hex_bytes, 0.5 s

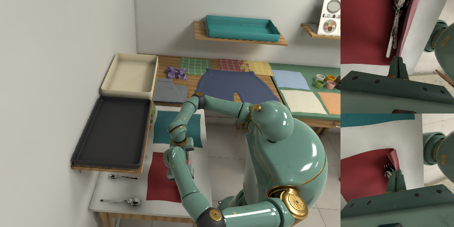R 131 965 724, 29 96 -1, 95 -29 -4, 2. L 120 965 569, 30 96 -1, 95 -30 -4, 2. Base. Camera 1028, 4 68 73, 100 -5 0

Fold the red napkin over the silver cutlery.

8126CB80A6587FA7F8FFF80469B837645802802F47800800800
